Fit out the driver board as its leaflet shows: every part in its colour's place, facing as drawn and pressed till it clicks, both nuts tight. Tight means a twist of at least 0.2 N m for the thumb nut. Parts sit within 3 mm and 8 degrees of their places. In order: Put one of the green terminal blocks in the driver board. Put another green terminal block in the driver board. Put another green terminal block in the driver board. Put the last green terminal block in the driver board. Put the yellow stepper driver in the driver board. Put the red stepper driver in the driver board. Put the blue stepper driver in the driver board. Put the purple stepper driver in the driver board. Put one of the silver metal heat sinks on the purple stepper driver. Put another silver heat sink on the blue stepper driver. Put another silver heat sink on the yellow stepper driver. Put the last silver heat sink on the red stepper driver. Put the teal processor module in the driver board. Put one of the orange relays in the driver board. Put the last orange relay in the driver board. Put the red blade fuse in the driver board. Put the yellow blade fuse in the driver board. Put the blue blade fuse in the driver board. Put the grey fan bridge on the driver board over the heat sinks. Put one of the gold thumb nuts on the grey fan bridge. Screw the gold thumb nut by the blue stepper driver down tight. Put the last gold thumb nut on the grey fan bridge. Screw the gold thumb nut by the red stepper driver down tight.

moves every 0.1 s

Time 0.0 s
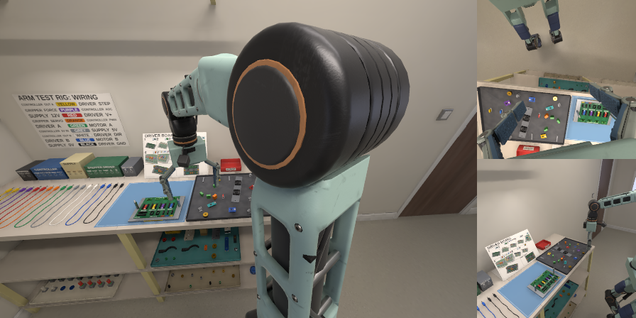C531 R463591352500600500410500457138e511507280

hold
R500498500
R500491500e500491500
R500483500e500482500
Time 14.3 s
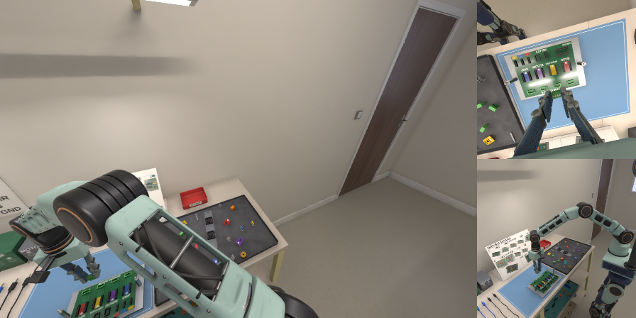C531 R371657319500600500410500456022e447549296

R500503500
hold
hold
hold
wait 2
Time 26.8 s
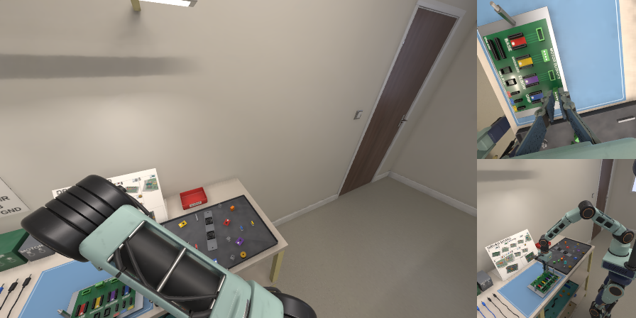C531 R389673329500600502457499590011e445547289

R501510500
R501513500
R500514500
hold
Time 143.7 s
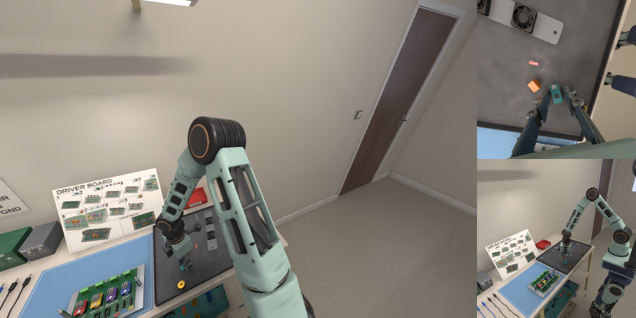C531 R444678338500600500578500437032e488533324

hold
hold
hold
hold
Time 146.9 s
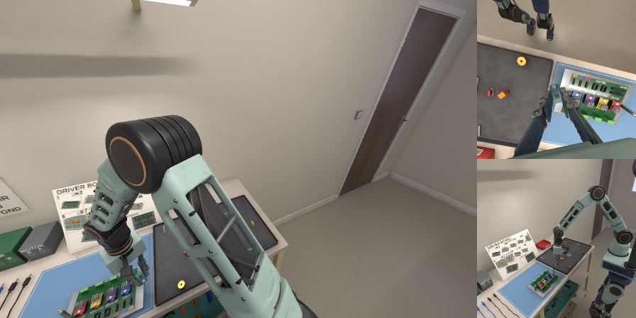C531 R412659319500600500438500421020e471526299

R487499492499518500500
R487500492500519500500
R487499492500519501500
R487499491500518500500
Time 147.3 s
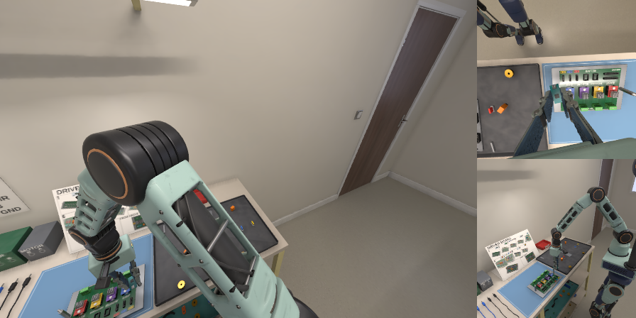C531 R407659315500600500418500442020e467527296

R487499491500518500500
R486500492500519500500
R487499491500519500500
R487499492500518501500
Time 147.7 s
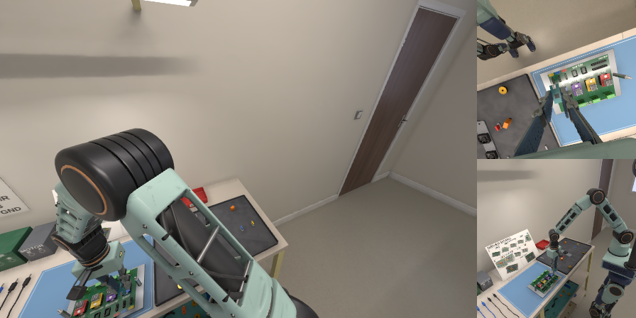C531 R401658311500600500406500467020e463529291

R486499492500519501500
R487499492500519500500
R487500491500518500500
R487500491500518500500
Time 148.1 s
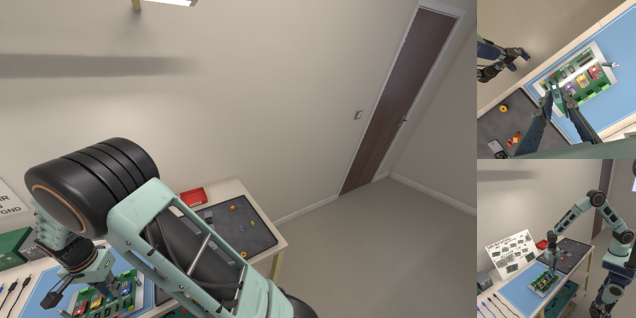C531 R395658308500600500400500495020e459531287

R487499492500519500500
R487499492500519500500
R487499492500519500500
R486500491500518501500
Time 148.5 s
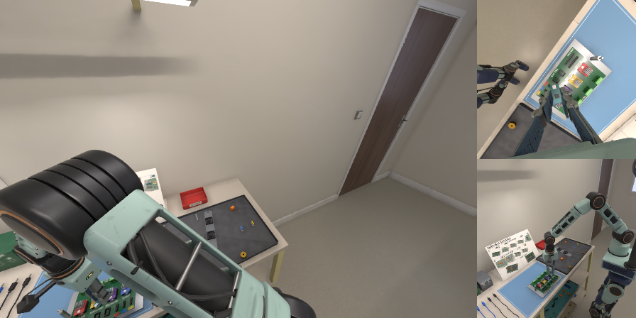C531 R389658304500600500403500524020e455533283

R486499491500518501500
R487499491500519500500
R487499491500519500500
R487500492500519500500
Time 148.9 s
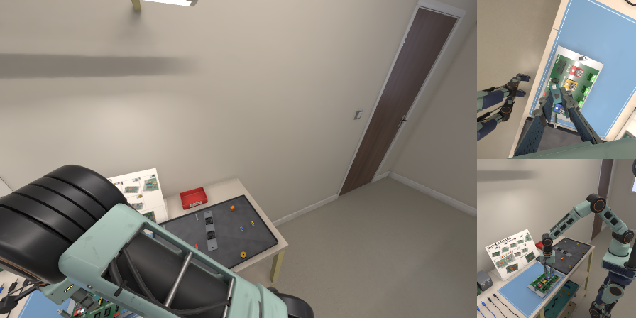C531 R383657300500600500414500551020e452536279

R487500492500519500500
R487500492500518500500
R488500492500518500500
R489502493500519501500
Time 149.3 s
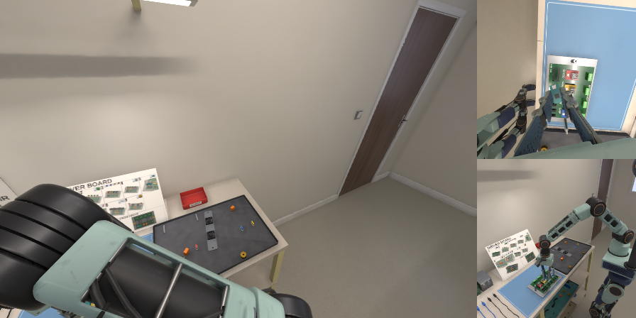C531 R378658297500600500432500573020e448539274

R490503494500519501500
R491504495500518500500
R492506494500516500500
R492508495500513500500
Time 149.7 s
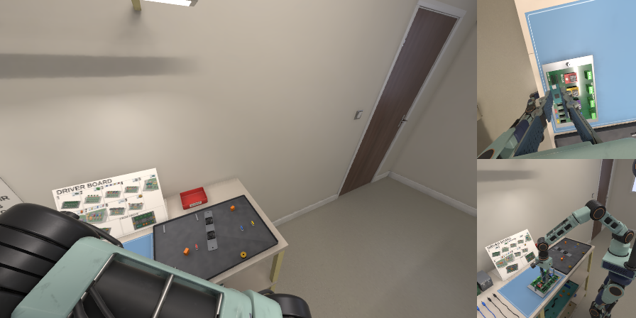C531 R374660294500600500453500588020e445543271

R492514495500508500500
R492519496
R495519497
R498515499
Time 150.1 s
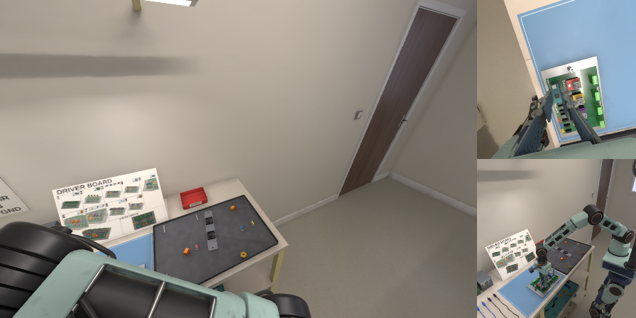C531 R371667293501600500457500590020e441548270

R500510500
R501507500
R500504500
hold
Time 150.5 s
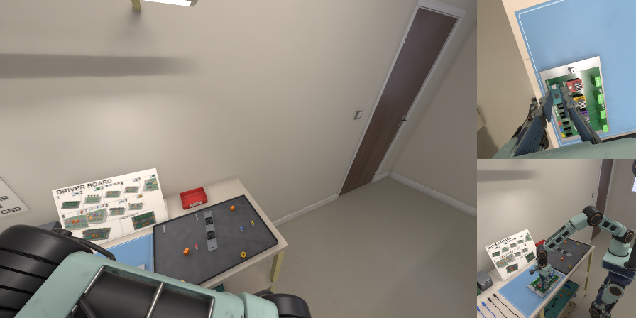C531 R371670293500600500457500590020e440550270

R500500500
hold
R500500500
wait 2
R501502500
R501504500501500500500
R501507500
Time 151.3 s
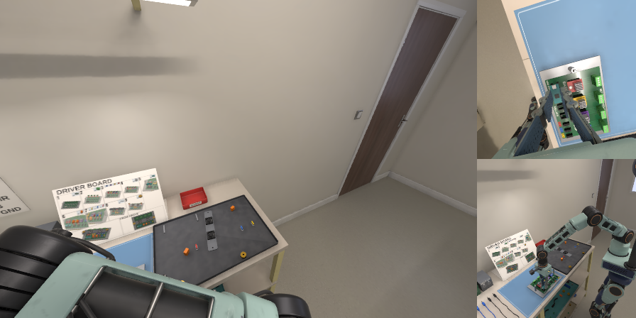C531 R371671293500600501457499590020e440550270

R500508500
R501507501
R502506501
R500507500
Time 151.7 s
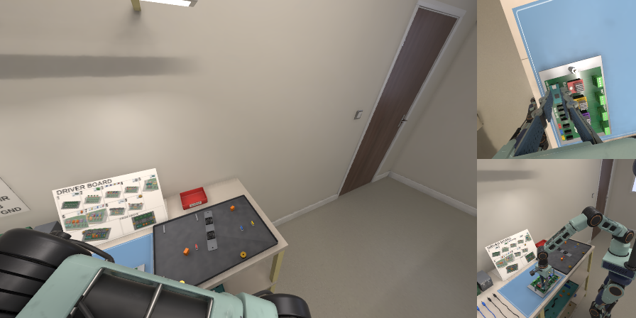C531 R371672293500600501457499590020e439551270

R498507499
R498507499
R498509499
R499511500
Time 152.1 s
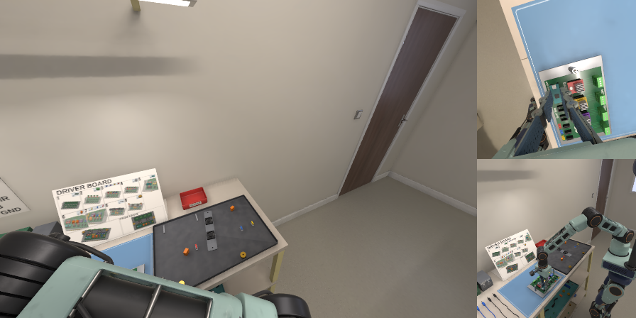C531 R371673293500600501457499590020e438552270

R500513500
R500513500
hold
hold
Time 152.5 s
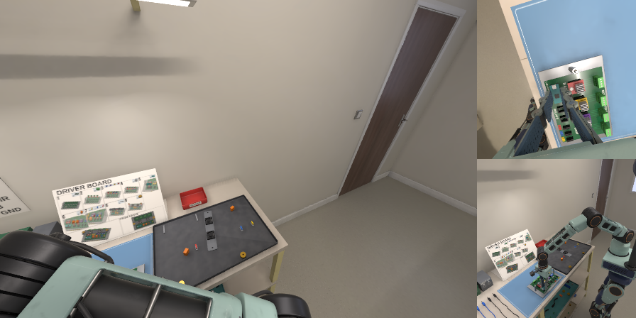C531 R371674293500600501457499590020e438552270

R500505500
R500500500
R500499500
R500498500
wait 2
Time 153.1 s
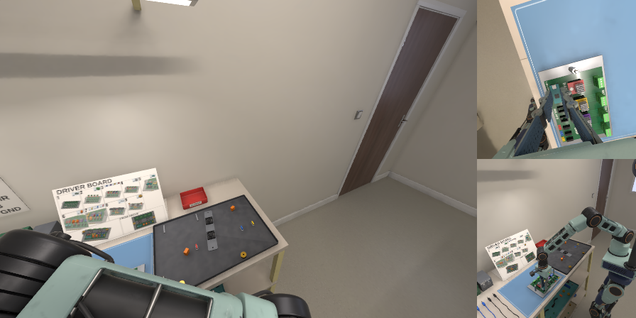C531 R372673293500600501457499590020e440552270

R500498500500500500510
R500498500500500500508
hold
R500501500
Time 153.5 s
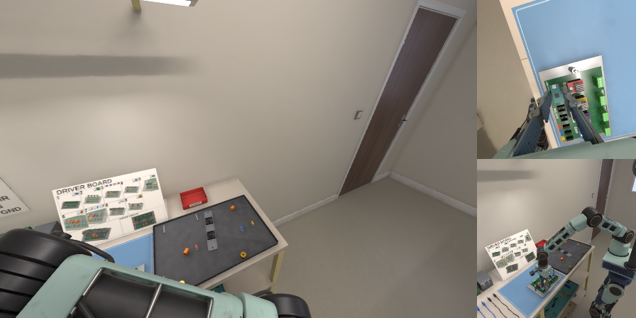C531 R371673293500600501457499590028e439552270

hold
hold
hold
R501487500
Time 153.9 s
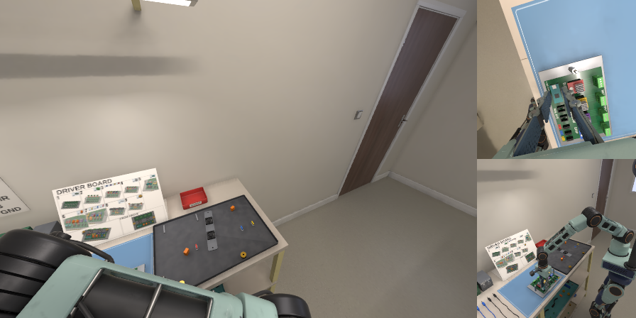C531 R372673293500600501457499590028e439552270

R503474502
R511468510500503501500
R522473518500507500500
R531483527500510500500
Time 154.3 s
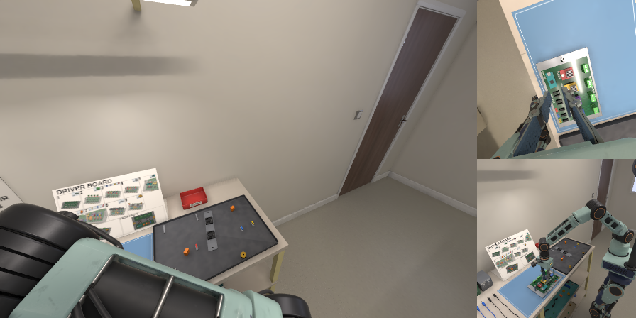C531 R378660298499600501463499593028e446542271

R538495531500512499503
R541501534500512499500
R540503534499512499504
R541503535499513500500
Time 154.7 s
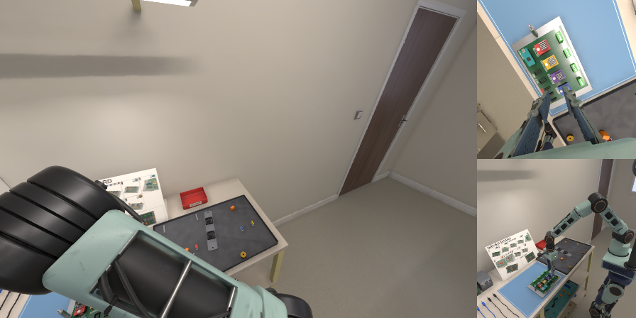C531 R396661313500600500481500598032e453535276

R542503536500513500500
R542502534500512499500
R540502533500512499503
R541503535500513499500
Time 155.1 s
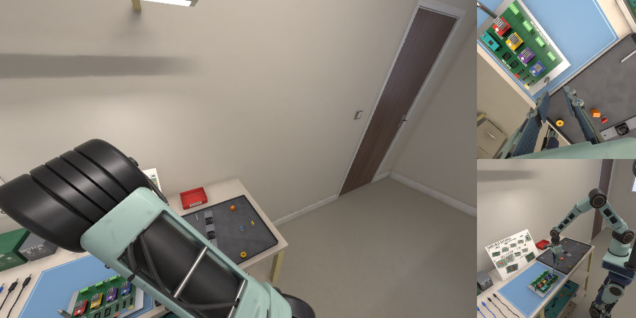C531 R414662328500600500501500600035e459530283

R540503534500512499500e513495520
R542503535500512499500e513496521
R541503534500512500503
R540504534500513500500
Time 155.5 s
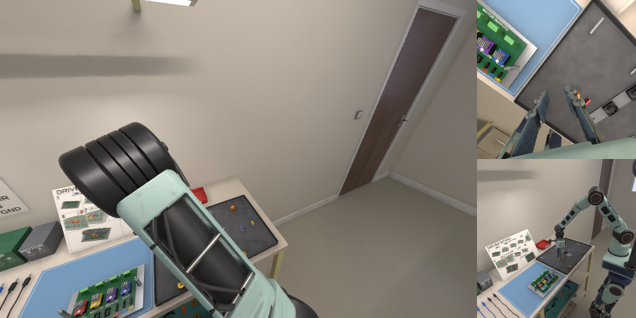C531 R432663343500600500519500598038e464528292

R538507532500512499500
R526514522500508499500
R513518511
R504514503501501500500
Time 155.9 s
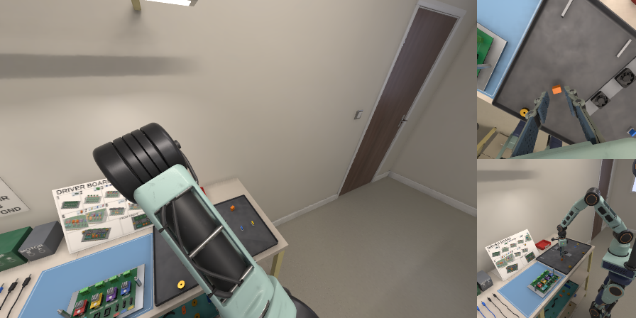C531 R441668351500600499529500596038e465531300

R500506500
hold
R500500500
hold
hold
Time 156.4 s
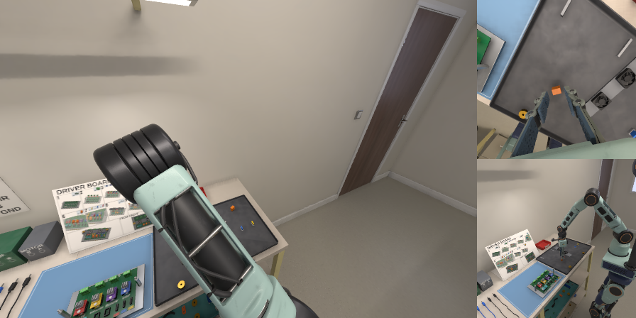C531 R442670351500600500529500596038e465531300

R500506500500499500500
R501513500500498500500
R501515500
R500512501
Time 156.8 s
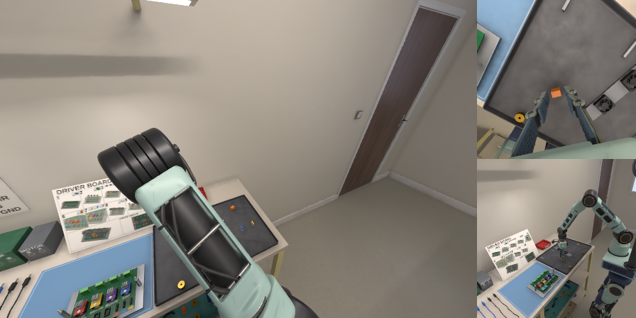C531 R442675351500600500528500596038e463534302

R500507500
R500503500
hold
R500500500
R500500500500500500462
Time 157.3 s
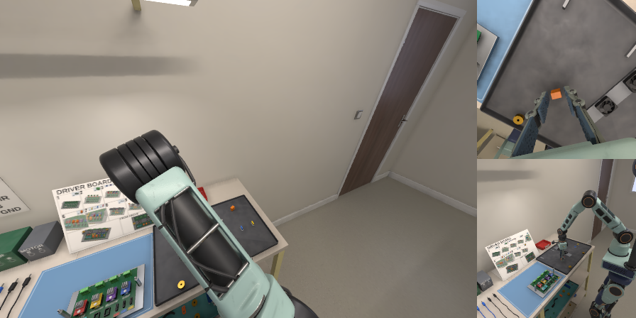C531 R442676351500600500527500596038e463535303

hold
hold
hold
hold
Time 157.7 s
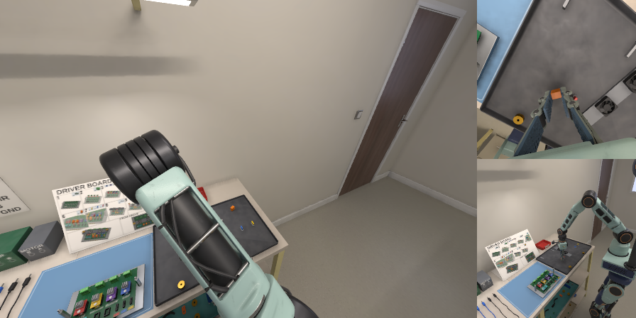C531 R442676351500600500527500596021e463535303

hold
hold
hold
R499486500
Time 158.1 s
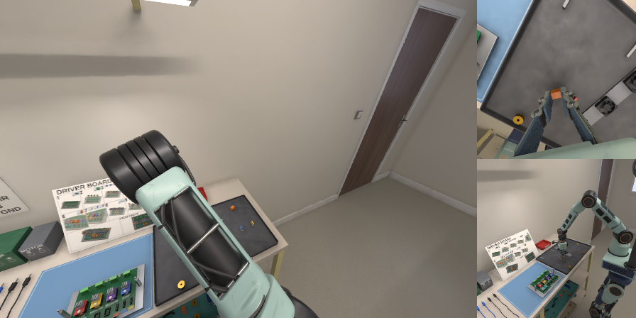C531 R442676351500600500527500596021e463535303

R498473499
R493465492500498500500
R486467485500495499500
R474475476500490499500
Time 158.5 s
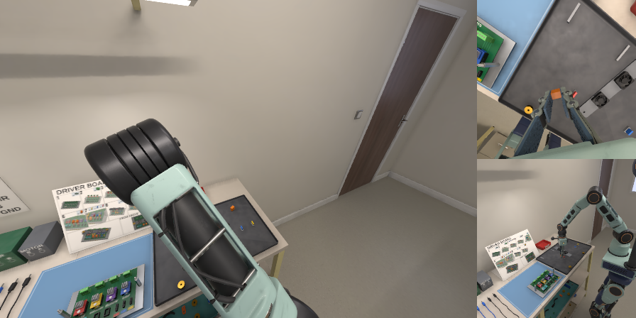C531 R439663348500600501524499597021e467528295

R465486468500486499500
R461494463500484500500
R460496462499484500500
R461496462499484500500
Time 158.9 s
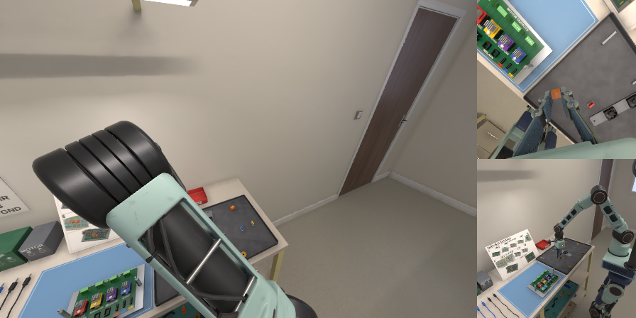C531 R423658333501600501502499600021e464527286

R461497462500484500500
R461497463500485501500
R460497463499485501500
R460497463499485501500
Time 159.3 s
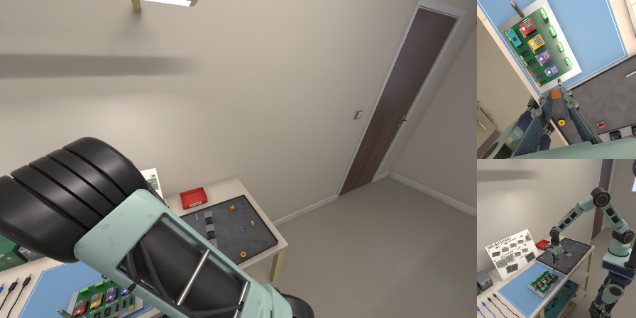C531 R405657317501600500478500598021e459529279

R461498463500485500500
R469504470500486500500
R476512477500489501500
R485518486500494501500
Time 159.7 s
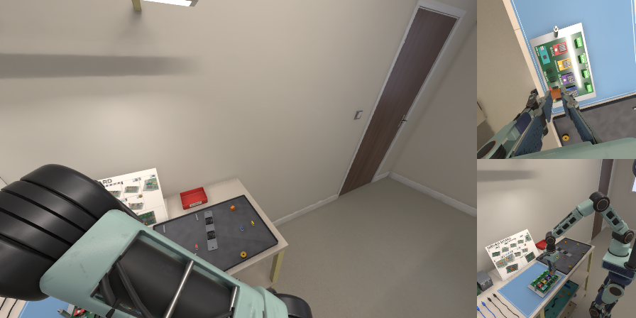C531 R391659304501600501459500591021e453534274

R492521492
R496519497
R499515499
R500509500
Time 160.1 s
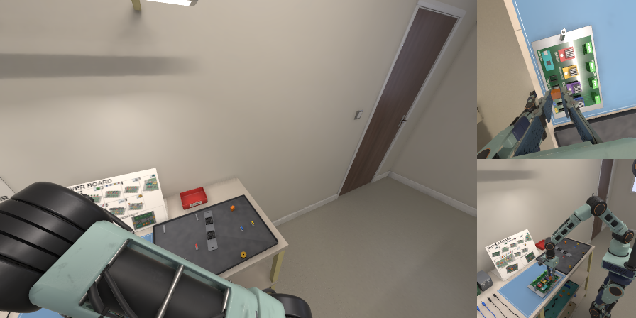C531 R389667301500600501457500590021e449538274

R501506500
R500504500
hold
hold
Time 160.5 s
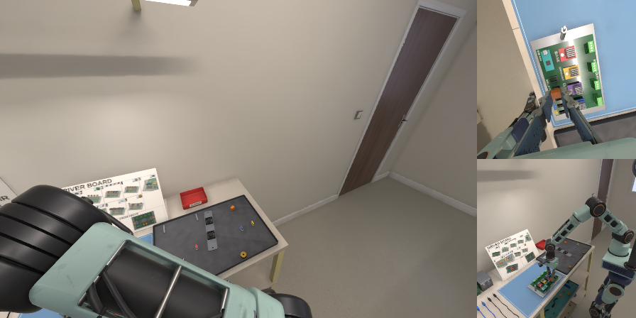C531 R389669301500600501457499590021e448539274

R500500500
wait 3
R501502501
R501504501
R500507500
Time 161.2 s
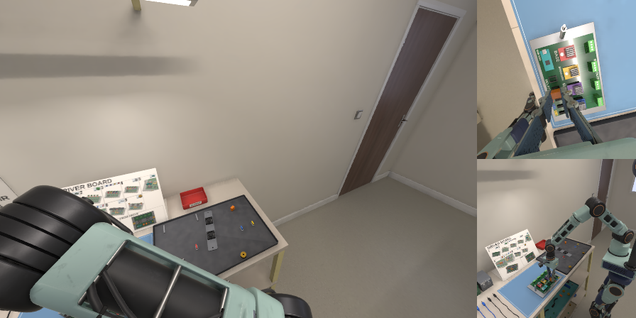C531 R389670301500600501457499590021e448540274

R500508499
R502507499
R502507498
R501508500
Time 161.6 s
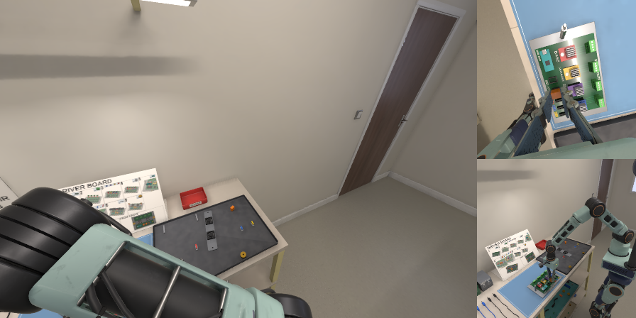C531 R389671301499600501457499590021e447540274

R499508503
R500508503
R500509502
R500511501
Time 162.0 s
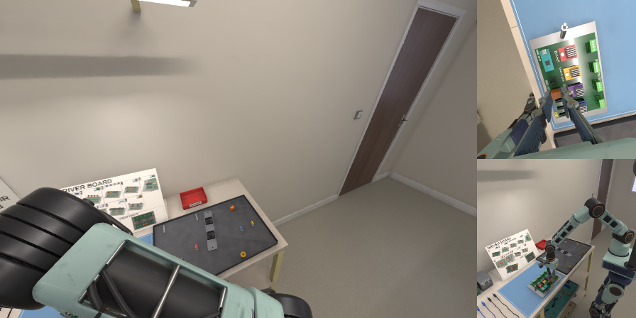C531 R388672302500600500457500590021e446541275

R501513500
R501511500
hold
hold
R501504500
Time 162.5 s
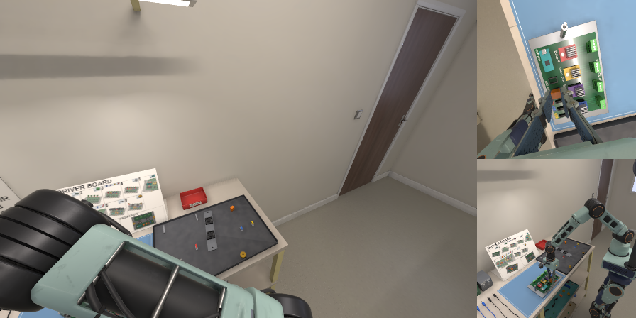C531 R388672302500600500457499590021e446541275

R501499500
R501498500
hold
hold
R501498500500500500510
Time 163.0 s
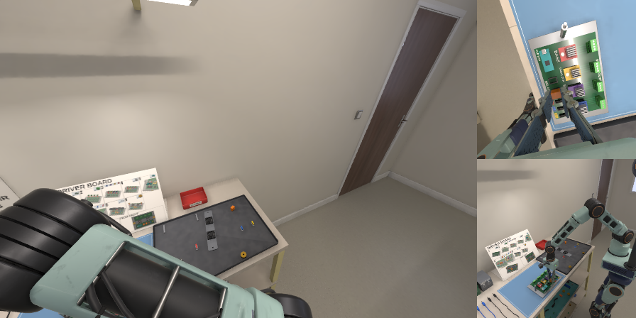C531 R389672301500600501457499590021e447541275

R501498500500500500508
hold
hold
R499500500
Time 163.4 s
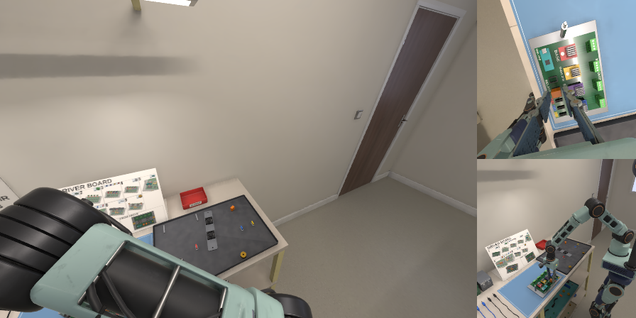C531 R389672301500600501457500590031e447541275

hold
hold
hold
hold
hold
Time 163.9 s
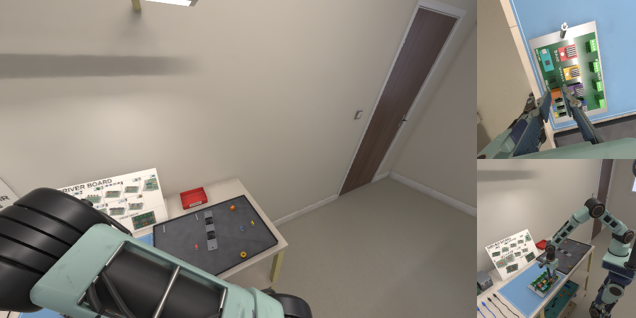C531 R389672301500600501457499590029e447541275

R501487501
R504475504
R513470514500503500500
R522475524500507500500
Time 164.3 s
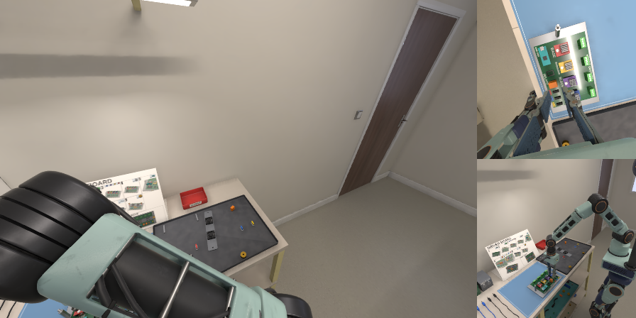C531 R393662306500600501460499592029e452535275

R529486533499510500500
R534497538499511499500
R536502541500511499500
R536502540500511499503
